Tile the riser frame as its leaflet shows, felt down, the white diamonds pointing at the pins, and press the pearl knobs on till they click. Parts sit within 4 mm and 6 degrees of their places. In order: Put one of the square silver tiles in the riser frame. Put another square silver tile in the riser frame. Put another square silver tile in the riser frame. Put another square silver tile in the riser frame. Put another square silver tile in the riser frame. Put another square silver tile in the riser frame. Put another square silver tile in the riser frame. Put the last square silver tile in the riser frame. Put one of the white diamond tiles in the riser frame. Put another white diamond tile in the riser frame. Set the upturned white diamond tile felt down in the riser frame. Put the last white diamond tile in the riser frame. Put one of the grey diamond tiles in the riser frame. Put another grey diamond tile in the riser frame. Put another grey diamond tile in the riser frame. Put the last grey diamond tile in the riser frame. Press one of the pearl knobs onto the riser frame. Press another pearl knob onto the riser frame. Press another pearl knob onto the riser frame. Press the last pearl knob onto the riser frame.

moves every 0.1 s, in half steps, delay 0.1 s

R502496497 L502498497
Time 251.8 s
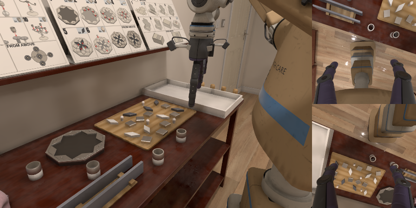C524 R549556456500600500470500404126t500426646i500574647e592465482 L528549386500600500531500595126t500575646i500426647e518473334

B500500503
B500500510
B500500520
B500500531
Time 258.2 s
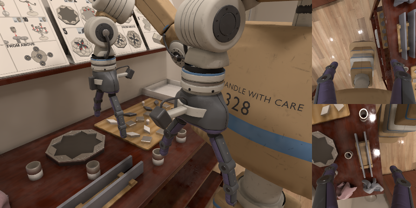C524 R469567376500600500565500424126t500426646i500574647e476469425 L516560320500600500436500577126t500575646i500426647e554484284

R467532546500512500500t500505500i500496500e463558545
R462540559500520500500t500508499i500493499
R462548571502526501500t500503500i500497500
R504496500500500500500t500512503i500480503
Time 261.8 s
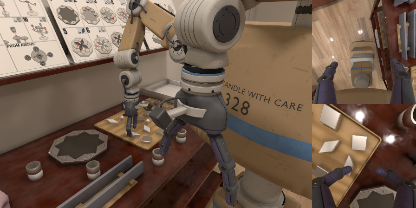C524 R479614438500600499485499401053t500464635i500534634e486494465 L516560320500600500436500577126t500575646i500426647e554484284

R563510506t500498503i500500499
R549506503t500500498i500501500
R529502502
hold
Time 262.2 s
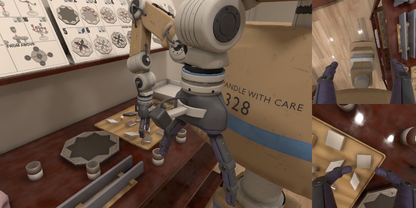C524 R490617440499600500482500402052t500465635i500533633e487495466 L516560320500600500436500577126t500575646i500426647e554484284

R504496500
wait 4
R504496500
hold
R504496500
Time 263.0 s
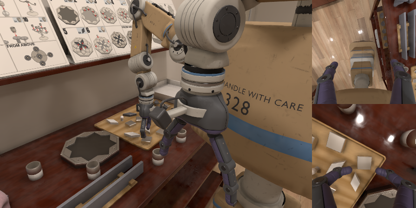C524 R491616440499600500482500402052t500465632i500534633e488495466 L516560320500600500436500577126t500575646i500426647e554484284

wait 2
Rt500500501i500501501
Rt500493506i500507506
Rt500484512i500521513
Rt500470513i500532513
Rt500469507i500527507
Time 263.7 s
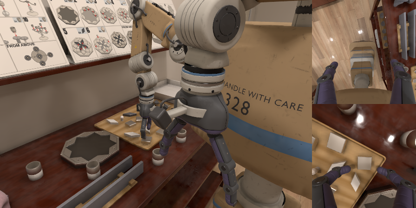C524 R491616440499600500482500402078t500453642i500548643e488494466 L516560320500600500436500577126t500575646i500426647e554484284

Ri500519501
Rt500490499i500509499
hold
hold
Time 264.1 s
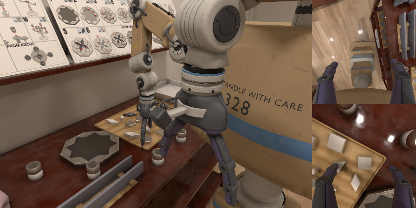C524 R491616440499600500482500402126t500426646i500573646e488494466 L516560320500600500436500577126t500575646i500426647e554484284

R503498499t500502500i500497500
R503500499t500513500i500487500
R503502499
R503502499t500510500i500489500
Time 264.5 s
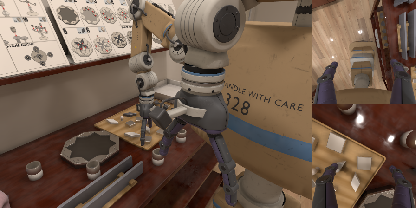C524 R491616440499600500482500402122t500430646i500569647e488495466 L516560320500600500436500577126t500575646i500426647e554484284

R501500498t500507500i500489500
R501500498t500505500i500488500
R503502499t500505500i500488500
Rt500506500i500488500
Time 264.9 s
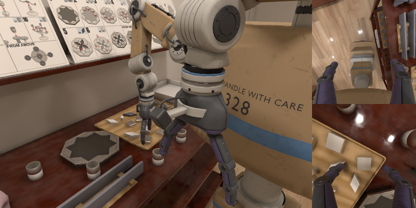C524 R491617440499600500482500402092t500443646i500552647e487496466 L516560320500600500436500577126t500575646i500426647e554484284

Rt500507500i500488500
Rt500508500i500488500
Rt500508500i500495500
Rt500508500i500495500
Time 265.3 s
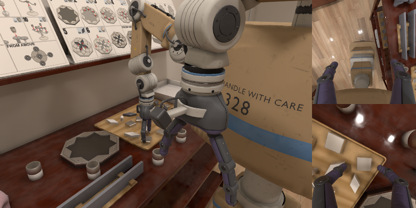C524 R491618440499600500482500402072t500451646i500539647e487496466 L516560320500600500436500577126t500575646i500426647e554484284

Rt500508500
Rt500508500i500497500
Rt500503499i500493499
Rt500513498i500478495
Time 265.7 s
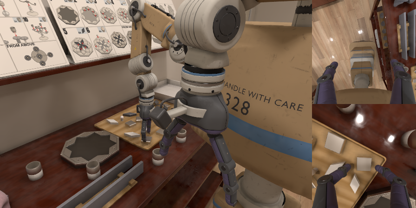C524 R491618440499600500482500402058t500461647i500535647e487496466 L516560320500600500436500577126t500575646i500426647e554484284

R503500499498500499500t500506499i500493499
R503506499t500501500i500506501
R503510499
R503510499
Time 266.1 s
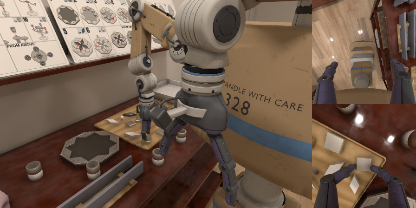C524 R491618439500600499482499402040t500468645i500525645e487497467 L516560320500600500436500577126t500575646i500426647e554484284

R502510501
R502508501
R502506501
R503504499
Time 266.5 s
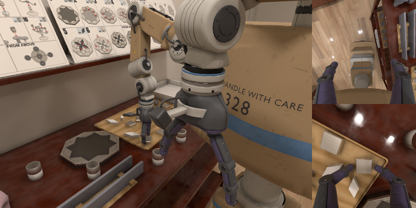C524 R491621440500600499482499402051t500465646i500533646e485500467 L516560320500600500436500577126t500575646i500426647e554484284

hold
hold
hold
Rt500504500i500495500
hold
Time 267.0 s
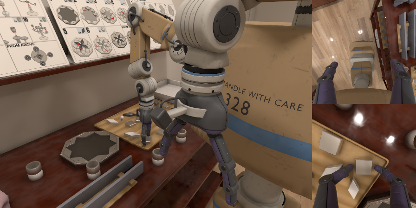C524 R491622440500600499482499402051t500466646i500533646e485500467 L516560320500600500436500577126t500575646i500426647e554484284

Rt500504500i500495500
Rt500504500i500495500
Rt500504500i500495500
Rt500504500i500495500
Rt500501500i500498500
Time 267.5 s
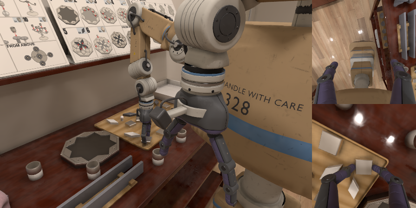C524 R491622440500600499482499402038t500472646i500527647e485500467 L516560320500600500436500577126t500575646i500426647e554484284

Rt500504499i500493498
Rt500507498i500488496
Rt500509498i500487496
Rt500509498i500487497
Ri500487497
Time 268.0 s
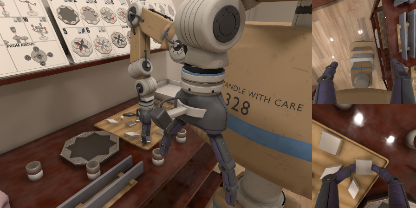C524 R491622440500600499482499402036t500472646i500525646e485500467 L516560320500600500436500577126t500575646i500426647e554484284

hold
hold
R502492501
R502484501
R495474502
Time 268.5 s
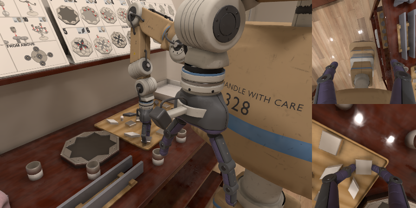C524 R491621440500600499482499402036t500472646i500525646e486499467 L516560320500600500436500577126t500575646i500426647e554484284

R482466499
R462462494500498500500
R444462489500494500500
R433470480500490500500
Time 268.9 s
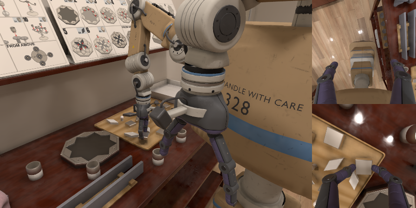C524 R487616439500600499482499402036t500472646i500525646e487494466 L516560320500600500436500577126t500575646i500426647e554484284

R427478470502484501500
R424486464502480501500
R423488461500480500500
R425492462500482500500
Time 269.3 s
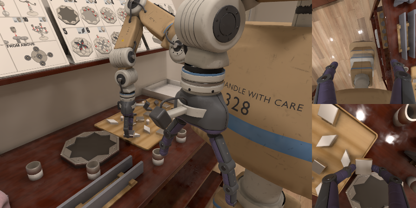C524 R469611433500600500495500400036t500472646i500525646e482497463 L516560320500600500436500577126t500575646i500426647e554484284

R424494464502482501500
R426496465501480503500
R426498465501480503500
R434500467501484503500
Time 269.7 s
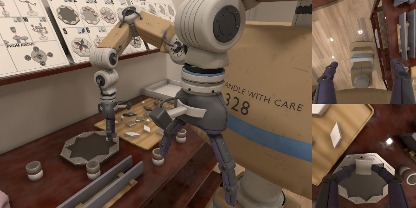C524 R453610426500600500509500400036t500472646i500525646e475510462 L516560320500600500436500577126t500575646i500426647e555484284

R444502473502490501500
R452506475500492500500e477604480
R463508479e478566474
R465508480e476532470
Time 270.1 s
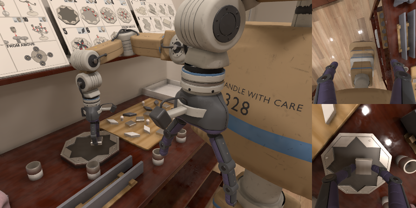C524 R441612420501600499516499401036t500472646i500525646e471528458 L516560320500600500436500577126t500575646i500426647e555484284

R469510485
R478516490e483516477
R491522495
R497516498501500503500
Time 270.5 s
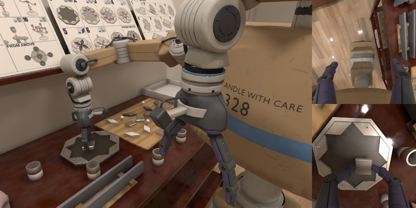C524 R435615417501600499517499401036t500472646i500525646e468531454 L516560320500600500436500577126t500575646i500426647e555484284

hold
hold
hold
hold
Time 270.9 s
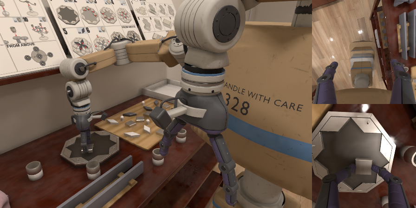C524 R435617417500600500517500401036t500472646i500525646e468531454 L516560320500600500436500577126t500575646i500426647e555484284

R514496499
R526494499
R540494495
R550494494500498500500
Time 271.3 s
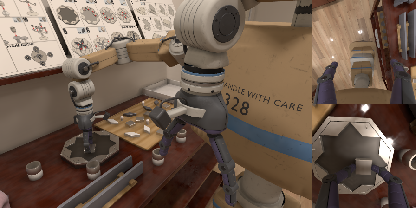C524 R438617417499600500517500401036t500472646i500525646e468530455 L516560320500600500436500577126t500575646i500426647e555484284

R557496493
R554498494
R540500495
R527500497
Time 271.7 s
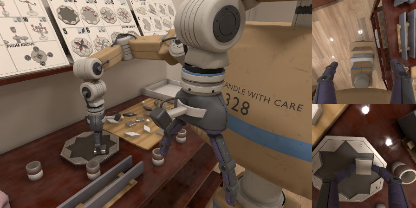C524 R448617416499600500518500402036t500472646i500525646e471527458 L516560320500600500436500577126t500575646i500426647e555484284

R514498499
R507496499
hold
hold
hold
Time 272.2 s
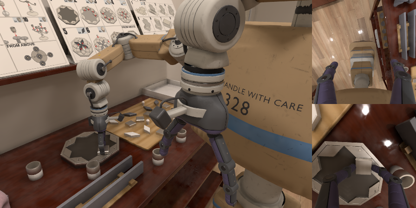C524 R450618415500600500518500402036t500472646i500525646e471526459 L516560320500600500436500577126t500575646i500426647e554484284

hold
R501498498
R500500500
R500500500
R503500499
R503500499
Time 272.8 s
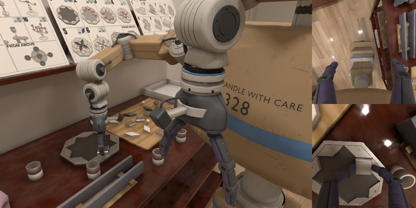C524 R450618415500600500518500402036t500472646i500525646e471527459 L516560320500600500436500577126t500575646i500426647e555484284

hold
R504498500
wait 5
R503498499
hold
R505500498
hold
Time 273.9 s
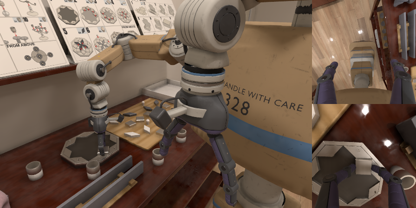C524 R450619415500600500518500402036t500472646i500525646e471527459 L516560320500600500436500577126t500575646i500426647e554484284

hold
R503498499
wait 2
Rt500505499i500494499
Rt500501500i500499500
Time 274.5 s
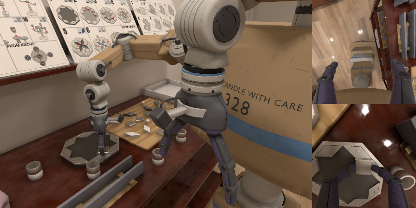C524 R450619415500600500517500402036t500472646i500525646e471527459 L516560320500600500436500577126t500575646i500426647e554484284

Rt500498500i500502500
Rt500496500i500505500
hold
hold
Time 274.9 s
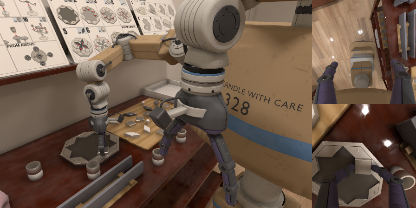C524 R450619415500600500518500402041t500468646i500526646e471527459 L516560320500600500436500577126t500575646i500426647e554484284

Ri500504501
Ri500504501
hold
Ri500504501
Ri500504501
Ri500504501
Ri500504501
R503496499i500504501
R503490499i500504501
R503482499502502501500
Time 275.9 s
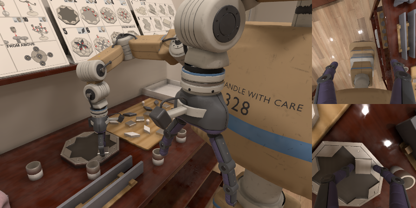C524 R451618415500600500518500402047t500467646i500531647e471527459 L516560320500600500436500577126t500575646i500426647e554484284

R503476499i500501500
R510474506500500500500
R521474516500496500500i500499500
R537474532500492500500i500500499
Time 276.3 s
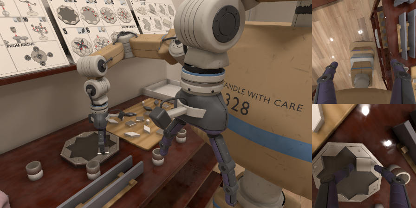C524 R452614416499600500517500402049t500467646i500533647e472525459 L516560320500600500436500577126t500575646i500426647e555484284

R553474548500486500500
R567478561500480500500t500499500i500501500e554422538
R574484568498478499500
R578488570499478497500
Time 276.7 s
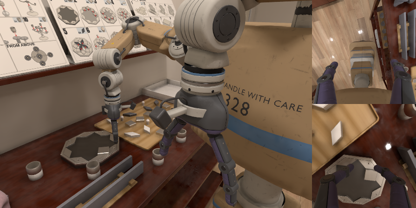C524 R463610426499600501528501404049t500467646i500533646e480512466 L516560320500600500436500577126t500575646i500426647e555484284

R580488571501478498500
R578490570500476500500t500499500i500501500e571440520
R573492569498476499500
R572494571498478499500
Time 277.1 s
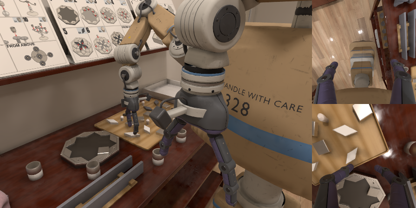C524 R479608441499600500544501410051t500466646i500533647e494497471 L516560320500600500436500577126t500575646i500426647e555484284

R574496572500478500500
R575498570500478500500
R573504569501476498500e577486509
R574506572501476498500
